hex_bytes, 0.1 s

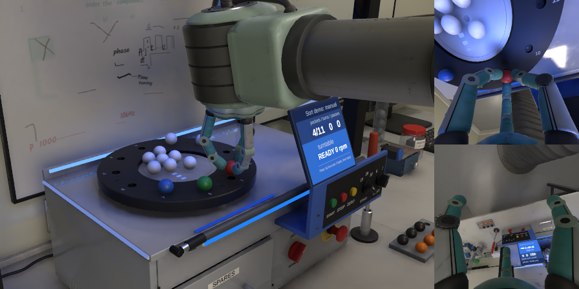R 470 106 525, 0 100 0, -100 0 3, 142, tips 0 -82 147, 71 41 147, -71 41 147. L 29 317 745, -2 100 4, 55 -2 83, 18, tips 0 17 146, 14 -8 145, -15 -8 146. Camera 376, 0 36 93, 100 -1 0

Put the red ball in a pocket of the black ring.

800800800800800800000800800800800800800800800800800800800800800800FAA800800800800800800800800800
